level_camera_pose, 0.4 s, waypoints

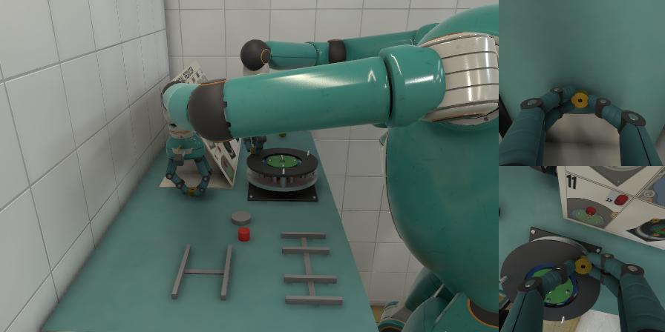R 14 361 962, 0 100 0, -30 0 95, 16, tips 0 -17 145, 12 16 145, -12 16 146. L -145 434 872, 5 100 9, -99 4 11, 15, tips 0 16 144, 12 -16 146, -12 -17 146. Base. Camera 452, 0 39 92, 100 0 0
R503590491500600500470500595016t500500500i500500500m500500500 L464608468505600509401504511015t500500500i500500500m500500500 B500500500

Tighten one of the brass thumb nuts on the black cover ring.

R503590491500600500550500586001t500509497i500494499m500492497 L464608468505600509401504511000t500482492i500513495m500515494
